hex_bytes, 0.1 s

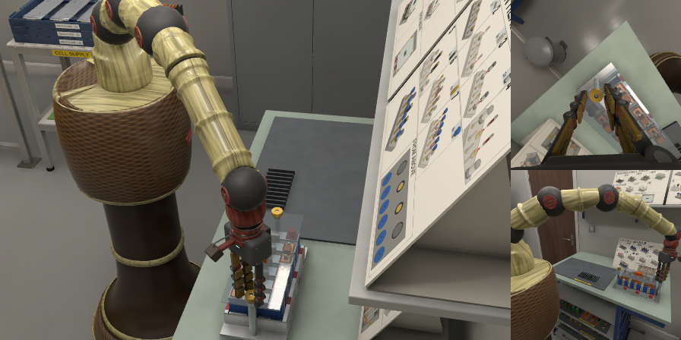R -53 993 910, 0 100 0, -64 0 77, 35. Base. Camera 1136, -3 59 80, 100 4 0

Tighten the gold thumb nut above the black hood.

7FE7FE8057FF80259EBCA800800800
